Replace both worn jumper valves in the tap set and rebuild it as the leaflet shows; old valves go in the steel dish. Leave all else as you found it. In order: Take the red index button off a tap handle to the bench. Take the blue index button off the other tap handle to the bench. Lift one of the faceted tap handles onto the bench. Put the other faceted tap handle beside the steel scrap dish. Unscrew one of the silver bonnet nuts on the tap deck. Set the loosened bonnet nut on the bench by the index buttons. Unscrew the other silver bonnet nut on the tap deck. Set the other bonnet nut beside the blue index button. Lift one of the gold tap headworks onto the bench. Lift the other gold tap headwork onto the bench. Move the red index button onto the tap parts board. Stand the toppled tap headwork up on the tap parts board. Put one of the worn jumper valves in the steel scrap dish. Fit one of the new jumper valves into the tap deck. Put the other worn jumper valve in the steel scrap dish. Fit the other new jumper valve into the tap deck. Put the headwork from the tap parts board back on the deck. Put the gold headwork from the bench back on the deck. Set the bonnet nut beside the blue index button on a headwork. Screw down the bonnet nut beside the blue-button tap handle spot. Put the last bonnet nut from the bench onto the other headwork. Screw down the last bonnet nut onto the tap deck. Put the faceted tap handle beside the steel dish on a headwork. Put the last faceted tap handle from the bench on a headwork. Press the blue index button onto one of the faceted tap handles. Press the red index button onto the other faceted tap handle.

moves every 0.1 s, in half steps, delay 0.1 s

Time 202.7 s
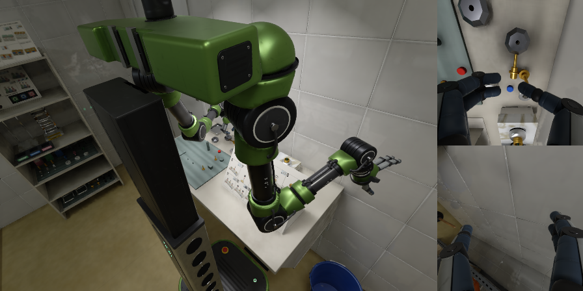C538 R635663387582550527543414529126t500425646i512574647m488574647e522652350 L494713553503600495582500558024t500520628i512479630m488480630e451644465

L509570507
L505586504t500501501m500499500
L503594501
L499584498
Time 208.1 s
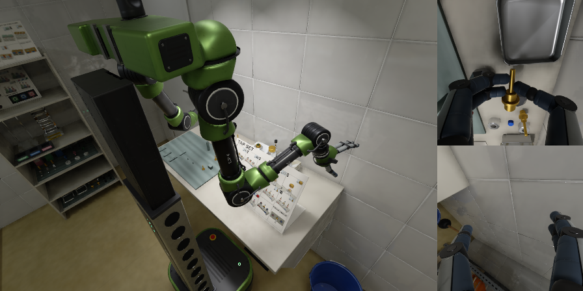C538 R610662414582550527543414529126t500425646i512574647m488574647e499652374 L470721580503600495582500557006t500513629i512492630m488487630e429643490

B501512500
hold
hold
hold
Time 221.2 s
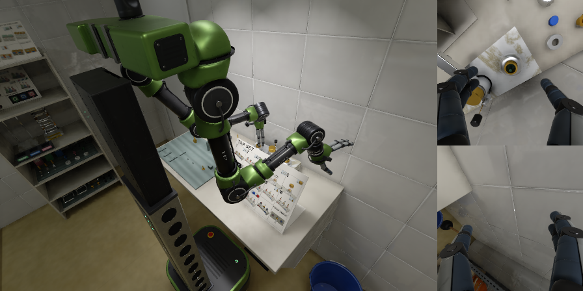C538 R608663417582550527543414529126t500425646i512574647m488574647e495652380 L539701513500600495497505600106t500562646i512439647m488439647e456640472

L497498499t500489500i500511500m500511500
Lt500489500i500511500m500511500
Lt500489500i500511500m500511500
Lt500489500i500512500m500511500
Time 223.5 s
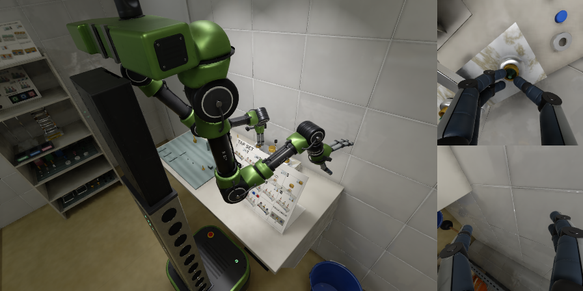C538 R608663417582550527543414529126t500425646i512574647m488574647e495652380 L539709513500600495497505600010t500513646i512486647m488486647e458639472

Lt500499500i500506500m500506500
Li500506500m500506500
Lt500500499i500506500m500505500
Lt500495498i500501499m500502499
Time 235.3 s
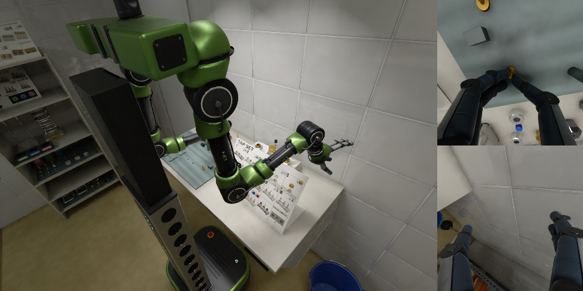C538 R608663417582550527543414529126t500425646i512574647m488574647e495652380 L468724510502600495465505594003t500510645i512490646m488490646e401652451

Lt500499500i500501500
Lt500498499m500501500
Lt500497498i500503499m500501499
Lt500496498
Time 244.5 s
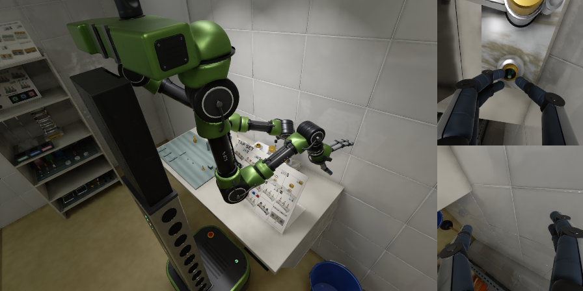C538 R608663417582550527543414529126t500425646i512574647m488574647e495652380 L574708473497600496569505572017t500518645i512483646m488483646e483620459

hold
hold
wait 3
L495496499
hold
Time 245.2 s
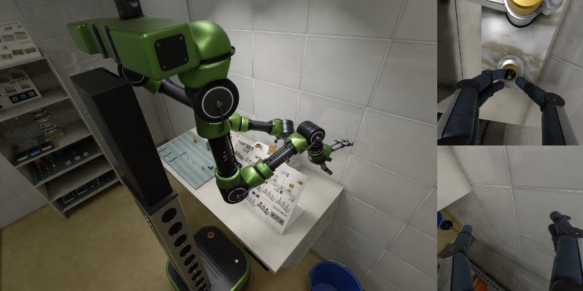C538 R608663417582550527543414529126t500425646i512574647m488574647e495652380 L574709473497600496569505572017t500518645i512483646m488483646e483620460

hold
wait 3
L497498499500502500500
hold
hold
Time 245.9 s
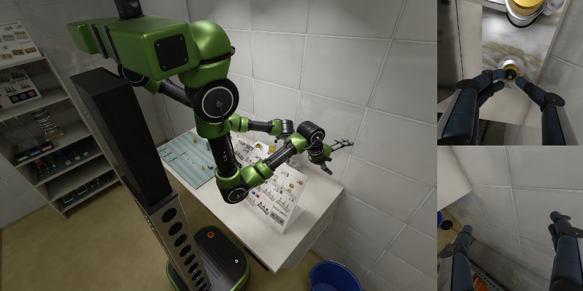C538 R608663417582550527543414529126t500425646i512574647m488574647e495652380 L574709473497600496569505572017t500518645i512483646m488483646e483621459

hold
Lt500496500i500504500m500504500
hold
Lt500495500i500505500m500505500
Lt500495500i500505500m500505500
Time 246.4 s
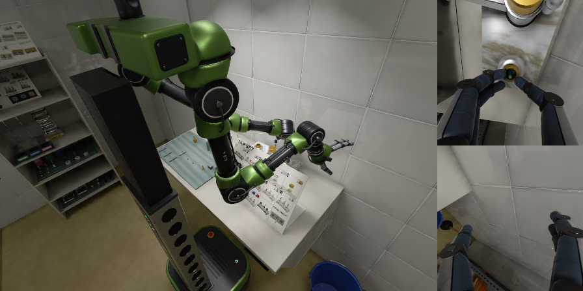C538 R608663417582550527543414529126t500425646i512574647m488574647e495652380 L574709473496600496570505572012t500515645i512485646m488486646e483620459

Lt500495500i500505500m500505500
Lt500501500i500505500m500505500
Lt500501500i500505500m500505500
Li500505500m500505500
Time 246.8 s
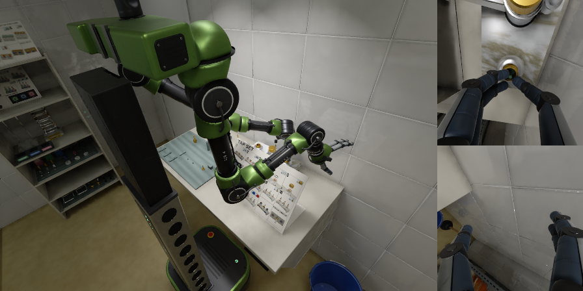C538 R608663417582550527543414529126t500425646i512574647m488574647e495652380 L574708473496600497570505572004t500512646i512491647m488491647e483620459

Lt500496499i500501499m500501499
Lt500493498i500501499m500501499
Lt500494498
hold
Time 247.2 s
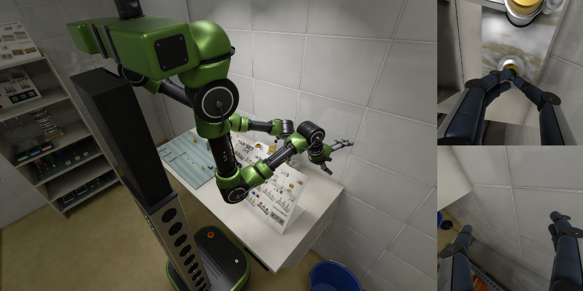C538 R608663417582550527543414529126t500425646i512574647m488574647e495652379 L574709473496600497570505572002t500513646i512494646m488494646e483620459

hold
hold
L495496499
L495488499t500495498
L495482499
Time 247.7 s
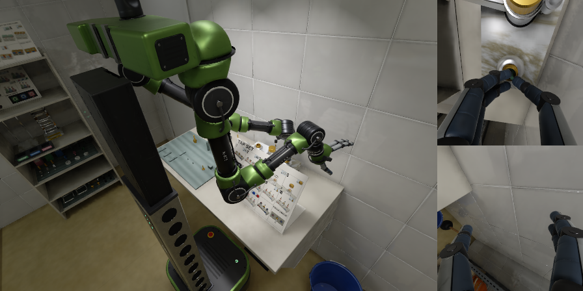C538 R608663417582550527543414529126t500425646i512574647m488574647e494652379 L574709473497600497570505572001t500512646i512494646m488495646e483620459

L495482499
Lt500498500i500502499
Lt500499500i500503499
hold
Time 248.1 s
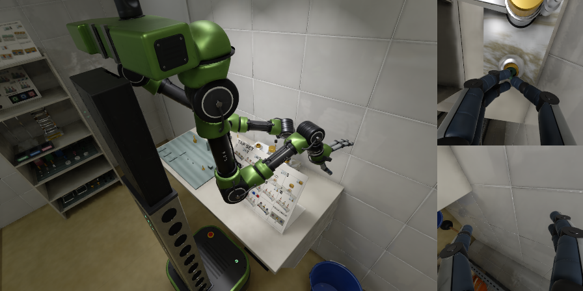C538 R608663417582550527543414529126t500425646i512574647m488574647e494652379 L574706473497600496570505572000t500509645i512493646m488495646e482622459

hold
L496496500
L496496500
hold
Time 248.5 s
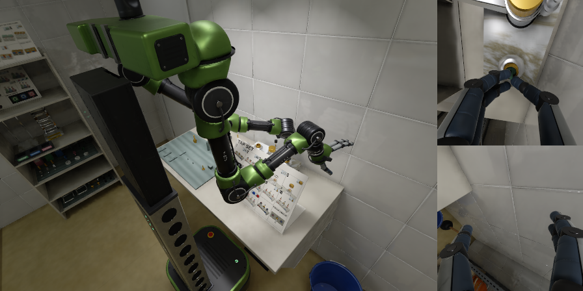C538 R608663417582550527543414529126t500425646i512574647m488574647e495652379 L574706473496600496570505572000t500510645i512493646m488495646e481622459

L496496500
L498486501
L498476501
L495460503
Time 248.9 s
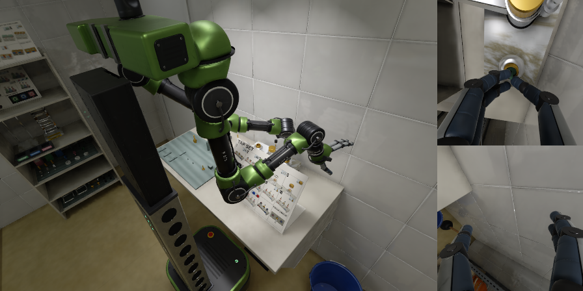C538 R608663417582550527543414529126t500425646i512574647m488574647e495652379 L574706473496600496570505572000t500510645i512493646m488495646e481622459

L488448507
L469438530500498500500
L445434556500494500500
L424444583498492501500
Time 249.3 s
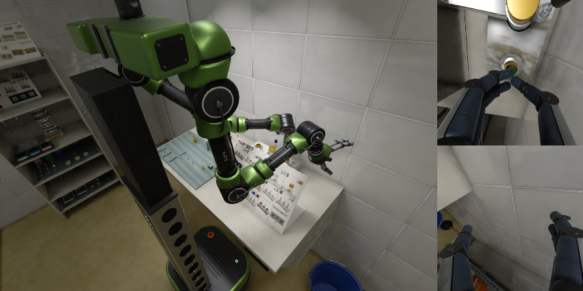C538 R608663417582550527543414529126t500425646i512574647m488574647e495652380 L573699474497600497569505572000t500510645i512493646m488495646e477626460

L408460599498490501500
L400476609498488501500
L396488611500486500500
L395496612500486500500
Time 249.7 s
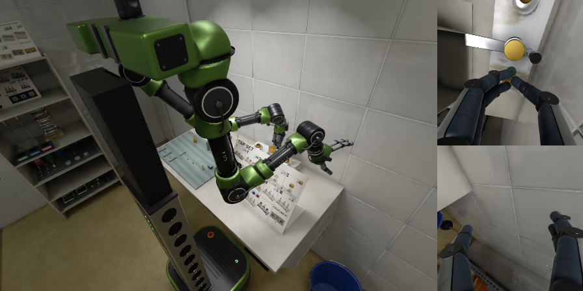C538 R608663417582550527543414529126t500425646i512574647m488574647e495652380 L561692488497600496566505575000t500510645i512493646m488495646e465636465

L395502612501486502500i500504499m500501500
L396506614501484502500
L396510614501484502500
L396514614500482500500
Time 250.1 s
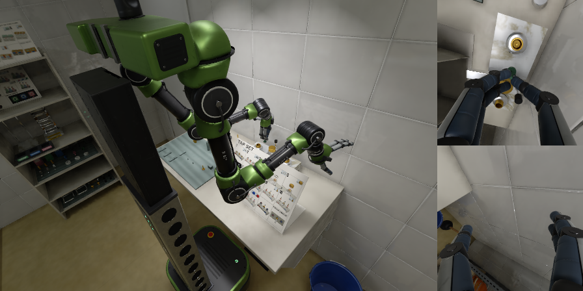C538 R608663417582550527543414529126t500425646i512574647m488574647e495652380 L545692505497600495560505580000t500510645i512493646m488495646e453642469

L397516613500482500500
L397518613500480500500
L397520613501480502500
L397520613501480502500
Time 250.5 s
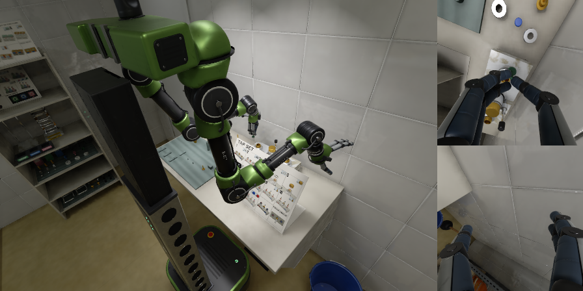C538 R608663417582550527543414529126t500425646i512574647m488574647e495652380 L529695523498600495552506585000t500510645i512494646m488495646e444645473

L396522611500480500500
L396522611500480500500
L396524611502480499500
L396526611503480501500
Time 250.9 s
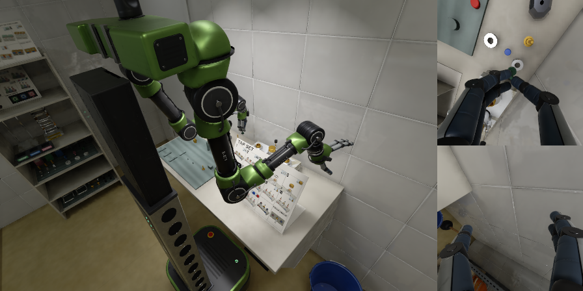C538 R608663417582550527543414529126t500425646i512574647m488574647e495652380 L516697538498600494543506590000t500510645i512494646m488495646e438647476

L398528610503480501500
L399528612501480502500
L399528612500480500500
L399530612500480500500
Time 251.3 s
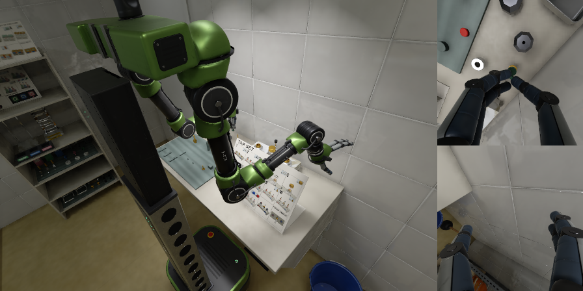C538 R608663417582550527543414529126t500425646i512574647m488574647e495652380 L498702558499600494532506594000t500510645i512494646m488495646e434647481

L398530610502480499500
L400532609503482501500
L399534607503482501500
L400536609501484502500
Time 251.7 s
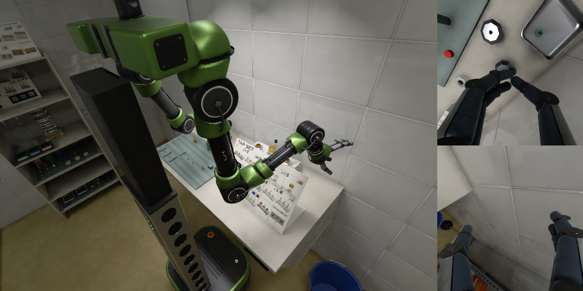C538 R608663417582550527543414529126t500425646i512574647m488574647e495652380 L483707575499600494522506597000t500510645i512494646m488495646e432645489

L400538606501484502500
L410538596500488500500
L424536580502490499500
L449526551
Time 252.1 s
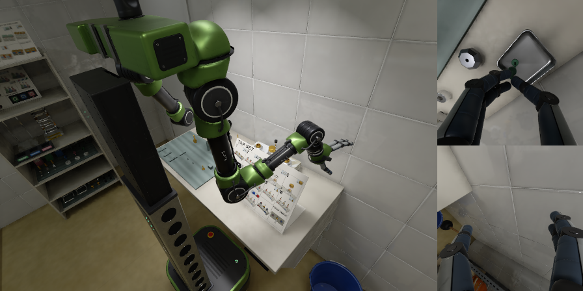C538 R608663417582550527543414529126t500425646i512574647m488574647e495652380 L468714592499600494514506599000t500510645i512494646m488495646e431640500

L470514527503496501500
hold
L496498500
hold
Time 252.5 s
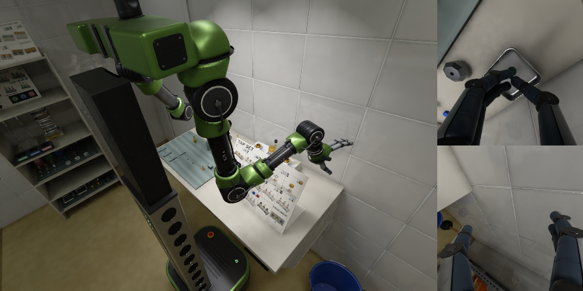C538 R608662417582550527543414529126t500425646i512574647m488574647e495652379 L462717598500600494511506599000t500510645i512494646m488495646e430637506

hold
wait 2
L501498497
L502498496
hold
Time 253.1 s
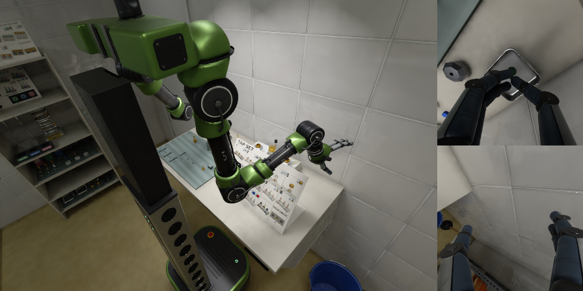C538 R608663417582550527543414529126t500425646i512574647m488574647e495652380 L462717599499600494511506599000t500510645i512494646m488495646e430637506

hold
hold
hold
L499522498
L499544498
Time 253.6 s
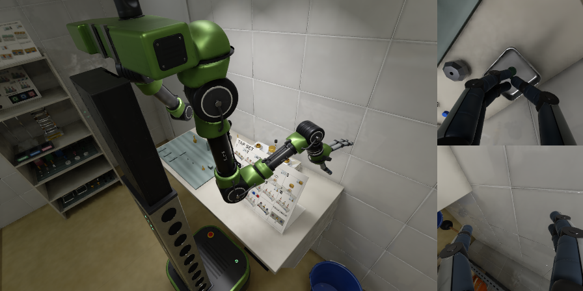C538 R608663417582550527543414529126t500425646i512574647m488574647e495652380 L462717598499600494511506599000t500510645i512494646m488495646e431637506

L499552498
L498544497
L498526497
L498512497
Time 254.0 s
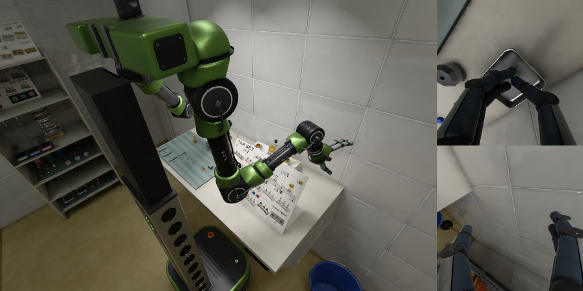C538 R608663417582550527543414529126t500425646i512574647m488574647e495652380 L462724598499600494511506599000t500510645i512494646m488495646e432635509

hold
hold
L499498498
hold
